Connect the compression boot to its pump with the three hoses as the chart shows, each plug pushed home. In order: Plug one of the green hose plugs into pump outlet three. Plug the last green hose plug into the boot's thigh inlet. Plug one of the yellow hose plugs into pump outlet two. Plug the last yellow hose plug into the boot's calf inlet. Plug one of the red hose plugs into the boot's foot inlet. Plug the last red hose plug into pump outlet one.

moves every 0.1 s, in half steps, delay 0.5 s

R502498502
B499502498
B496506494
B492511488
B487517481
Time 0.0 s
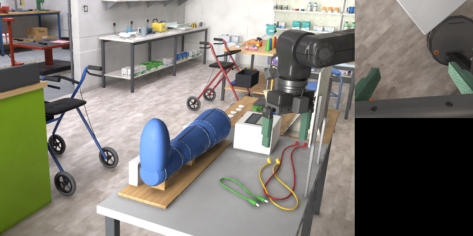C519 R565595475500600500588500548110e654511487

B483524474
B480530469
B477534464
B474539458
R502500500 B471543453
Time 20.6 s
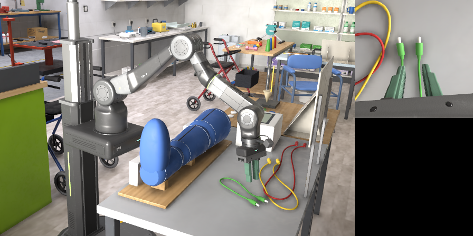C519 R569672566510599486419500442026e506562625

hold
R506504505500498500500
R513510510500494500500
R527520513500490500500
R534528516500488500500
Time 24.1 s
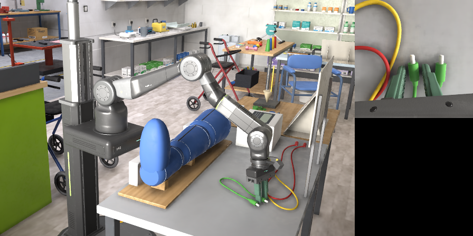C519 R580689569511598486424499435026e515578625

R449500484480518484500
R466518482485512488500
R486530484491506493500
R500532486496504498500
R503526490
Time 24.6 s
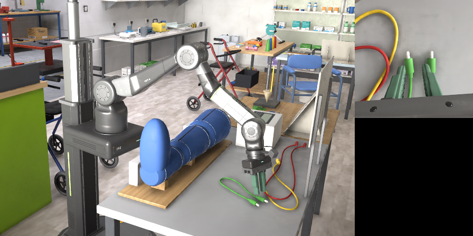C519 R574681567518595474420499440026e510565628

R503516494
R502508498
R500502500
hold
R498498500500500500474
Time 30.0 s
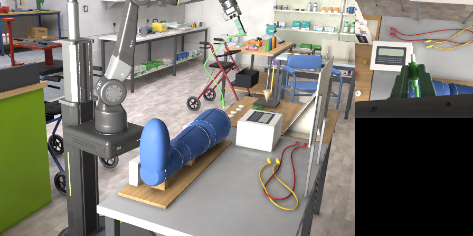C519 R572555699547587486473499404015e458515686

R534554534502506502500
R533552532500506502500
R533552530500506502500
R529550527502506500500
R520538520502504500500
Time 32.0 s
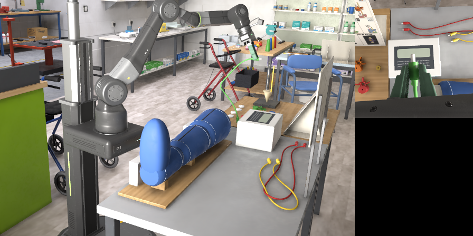C519 R593585724542589483462500407015e482530703

hold
hold
hold
hold
hold
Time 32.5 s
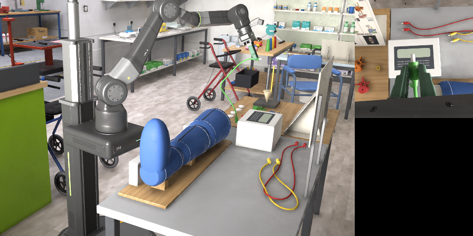C519 R593585724542589483462500407015e482530703

hold
hold
hold
hold
hold
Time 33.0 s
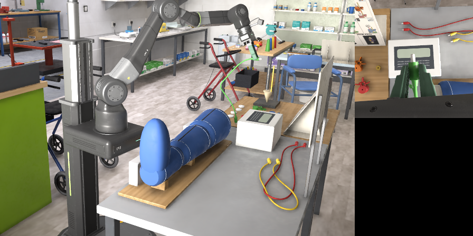C519 R593585724542589483462500407015e482530703

hold
hold
hold
hold
hold
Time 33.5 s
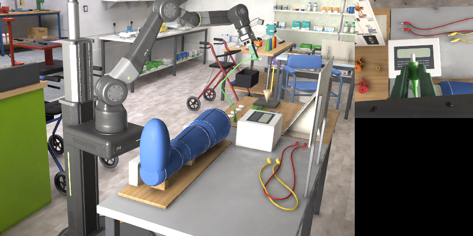C519 R593585724542589483462500407015e482530703

hold
hold
hold
hold
hold
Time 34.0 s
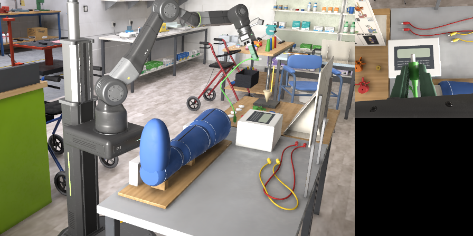C519 R593585724542589483462500407015e482530703

hold
hold
hold
R496512500503500506500
R494530501505500511500
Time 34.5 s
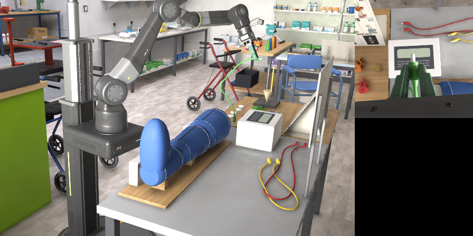C519 R593585724542589483462500407015e482530703

R494554501
R490570501500502502500
R488578503
R487580505
R483582504500502500500
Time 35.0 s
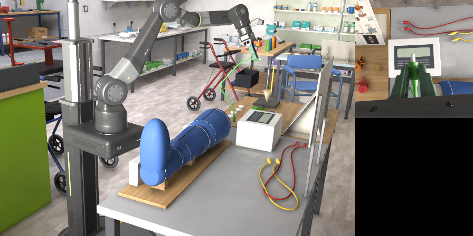C519 R593587724539590484462500407015e483531703

R479582504498502502500
R473580507496502502500
R468580513496502502500
R466578514494500503500
R464580514494500503500
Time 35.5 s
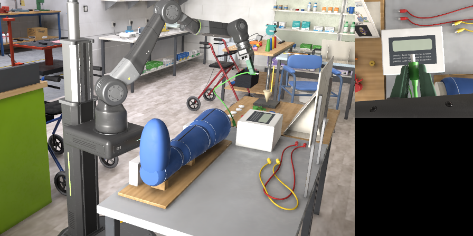C519 R591608725537591483461499408015e484533705

R466580512489502505500
R467576508485502506500
R469580505477500511500
R472582501468500515500
R474580495460500518500
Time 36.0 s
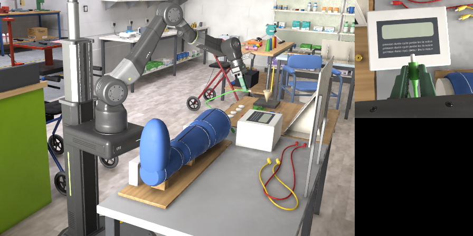C519 R583631728535591478460494409015e486537711

R475576487454500519500
R478572483456500519500
R480568478460500518500
R483558472468500513500
R486550466477500509500
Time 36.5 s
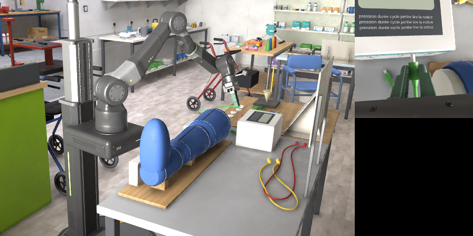C519 R575653730526587458461470413015e494551723

R490538467485500506500
R489532469489500505500
R491522475494500503500
R496514483496500502500
R499506492
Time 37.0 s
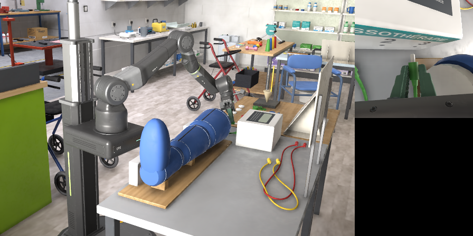C519 R570672725513570430469436430015e502572733

hold
hold
R502496496
R507496493
R513496491
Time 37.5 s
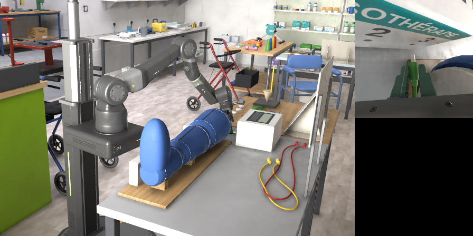C519 R569679718511564424471429436015e504577733

R517496490
R517498488
R515498490
R515496490
R517496488
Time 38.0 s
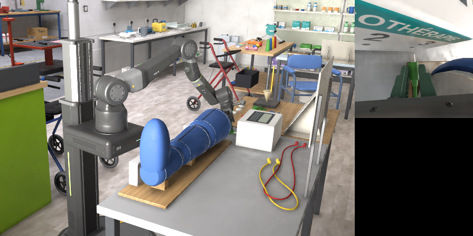C519 R571678717511564424471429436015e505577732

R517496488
R517496490
R511496491
hold
R504496496
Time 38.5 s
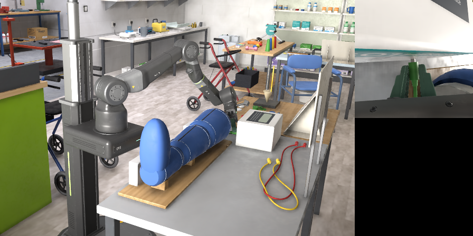C519 R574678715510565425472429435015e507579730

R498496498
R496496500
R494496499498500498514
R494496499498500498511
hold
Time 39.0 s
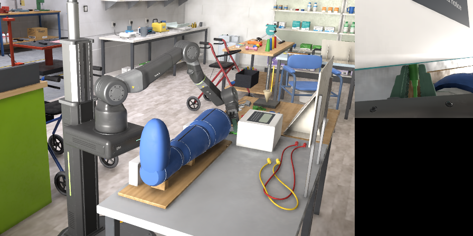C519 R576678715510565425472429435015e508579730

R494496499500502500500
hold
R498500500500500500500
hold
hold
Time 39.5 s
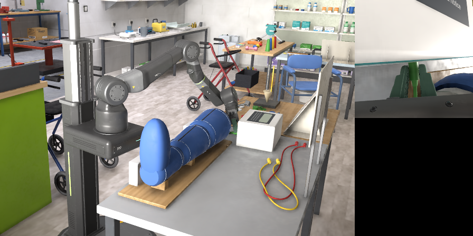C519 R575678714511564424471429436025e508578730

hold
hold
hold
R499490506
R498482518502500498500
R496470536506498497500
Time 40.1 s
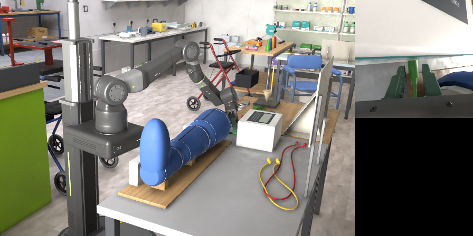C519 R575678715511564424471429436026e508579730

R495462548513494495500
R497460558527484489500
R503464561542472487500
R504472555550464488500
R505484547551464490500
R507496543553466492500
R507508541555468496500
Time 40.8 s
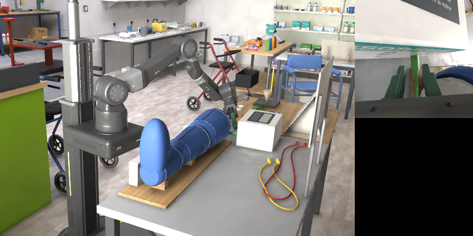C519 R575672724515570430471435429026e502570731

R508524533548480503500
R509538525537490510500
R508536517521496512500
R503522510507498513500
R498510504
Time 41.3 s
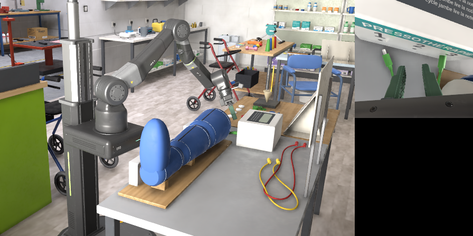C519 R576667738539589477494477403026e494551722

R498502500
hold
hold
hold
R502510500500506504507
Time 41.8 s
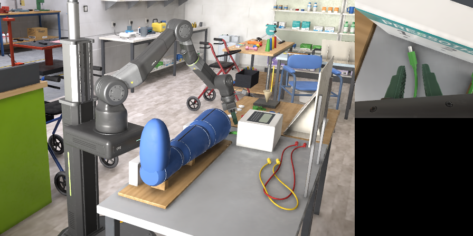C519 R578675743531595500502500400026e499554721

R506522501501514506500
R510538499501520508500
R514546500501524510500
R514546500501516506500
R510536499500506502500
R504524496500502500500
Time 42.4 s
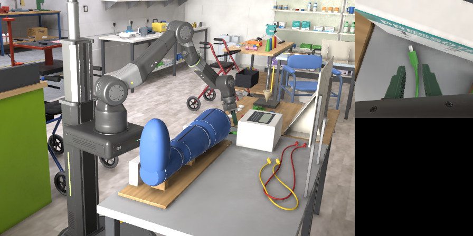C519 R579678744529596499497500400028e500557722

R502514498
R500506498
hold
R498498500500500500467
hold
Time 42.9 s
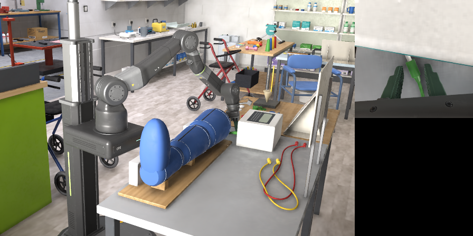C519 R583689744524597496485500401033e506567724

hold
hold
hold
hold
hold
hold
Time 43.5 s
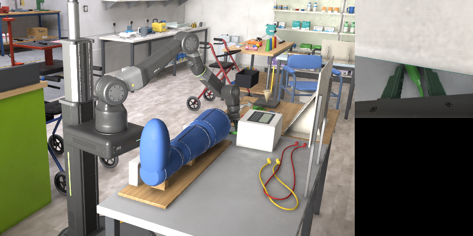C519 R583690743524597496484500401021e506568724

R494488499500502500500
R490476503
R479458506500504502500
R465446508500508502500
R444442512502512502500
R424446518502512504500
R407454522502512504500
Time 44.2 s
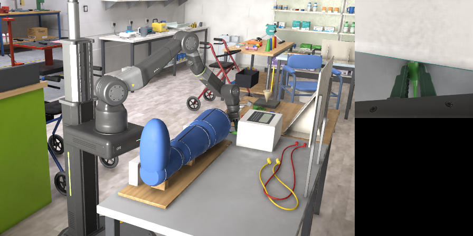C519 R582687744524597496484500401015e505566724

R397462523500512504500
R391466522499512506500
R391468518501512506500
R391478502502512504500
R393490486502512502500
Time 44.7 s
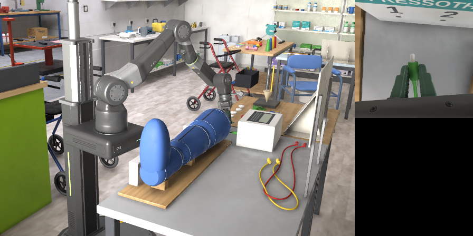C519 R565674748521598495474500403015e493551724

R397500466502512502500
R405506449500510502500
R416512440500508502500
R428514442500506502500
R447512454500504502500
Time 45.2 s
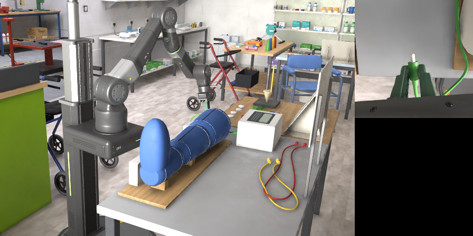C519 R536667751517598493463500407015e476538725

R467506470500504502500
R486504484
R495502493
hold
hold
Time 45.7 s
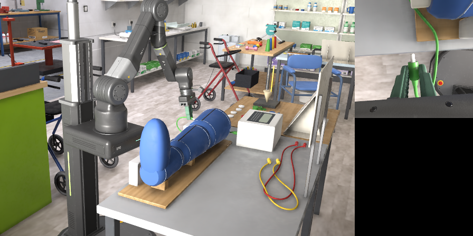C519 R515670737516598492457500410015e468531721

hold
hold
R500500498
R502500496
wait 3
B501496500
B503483500
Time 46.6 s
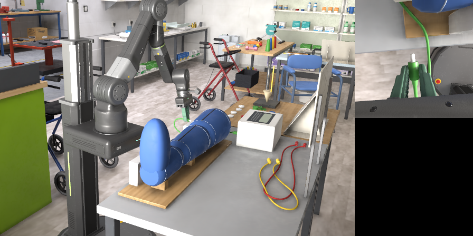C519 R513671735515599492456499410015e468531721

B505468500
B507457500
B508455500
R500500500 B507461500
R502502502500500500500 B504475500
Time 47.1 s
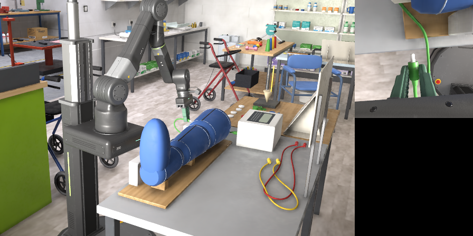C519 R512671733515599491456499410015e467531718

hold
hold
hold
hold
hold
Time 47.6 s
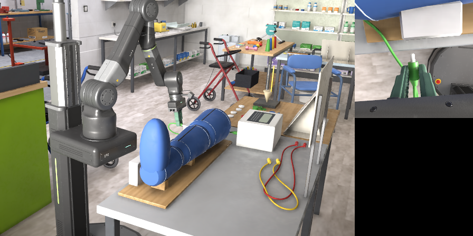C519 R503671713515599493456500410015e458531700

hold
hold
R498504496
R499510492
R498518486
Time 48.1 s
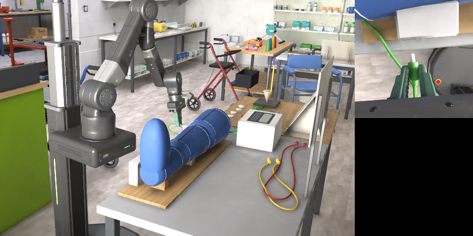C519 R503671714515599492456500410015e458531700

R498526480
R498526480
R498524482
R498516484
R497510490
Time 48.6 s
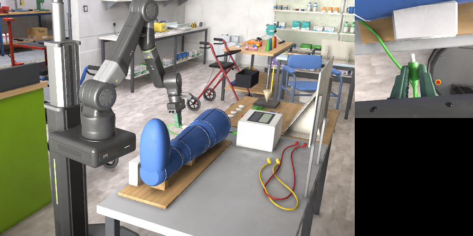C519 R503673712515599492456500410015e459532700

R499504494
hold
hold
hold
hold
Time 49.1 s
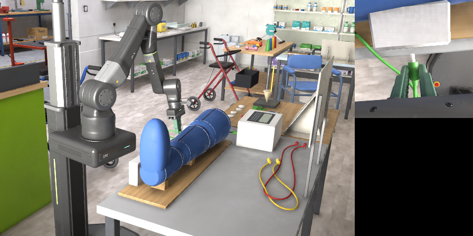C519 R502679708515599492456500410015e463535702

hold
R504502496498500496500
R509502493497500494500
R513502489497500494500
R517500488499500494500
R517500488
R515498490
R519500490
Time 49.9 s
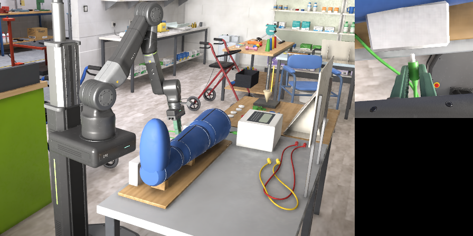C519 R503679708517598491456500410015e464536702

R519500490
R517500490
R517500490
hold
hold
